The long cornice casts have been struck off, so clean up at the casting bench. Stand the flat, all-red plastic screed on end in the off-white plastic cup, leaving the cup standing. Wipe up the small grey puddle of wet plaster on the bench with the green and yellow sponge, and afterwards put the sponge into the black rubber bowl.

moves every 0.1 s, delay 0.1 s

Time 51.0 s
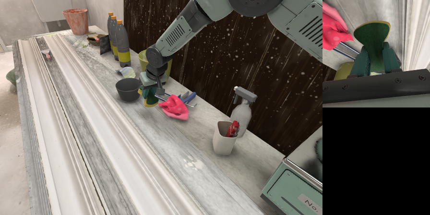C538 R486608413476592531413494450028e547503352

R475489537509494506500
R476492537509493506500
R475494535509493506500
R476495535509494506500
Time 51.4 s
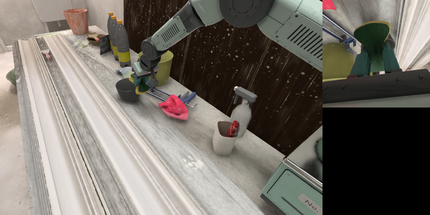C538 R475603429465585540419494442028e547510359

R479498530509494506500
R480500528509494506500
R483501525509494506500
R485503523509494506500
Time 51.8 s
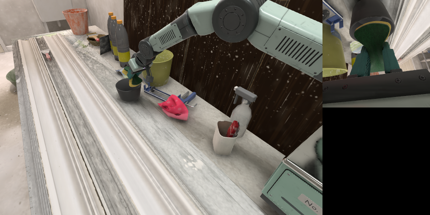C538 R466602443454576546425495434028e547521367

R487505520509494506500
R489507516508494506500
R491507512507495505500
R493508510505496503500
